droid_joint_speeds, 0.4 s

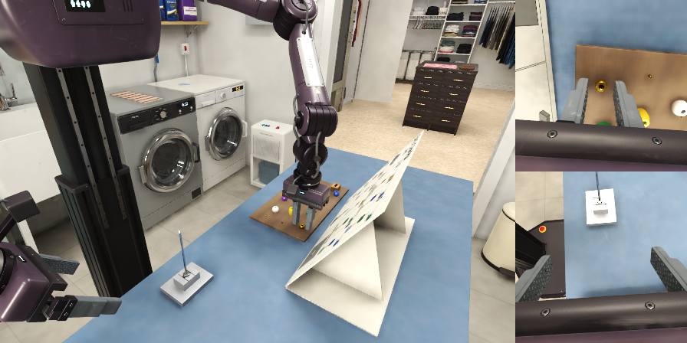R joints -13 51 -4 103 -76 1 4, 326 -224 162, 0 67 -74, 100 0 0, 110. L joints 70 38 -122 77 -43 -6 41, 439 259 28, 0 0 -100, -100 0 0, 28. Torso joints 915. Base. Camera 704 -319 510, -52 72 -47, 81 58 0

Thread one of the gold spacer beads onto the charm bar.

[0.00, 0.00, 0.00, 0.00, 0.00, 0.00, 0.00, 0.00, -0.03, -0.02, 0.00, -0.04, 0.01, 0.01, 0.00, 0.77, 0.000, 0.000, 0.000, 0.000]
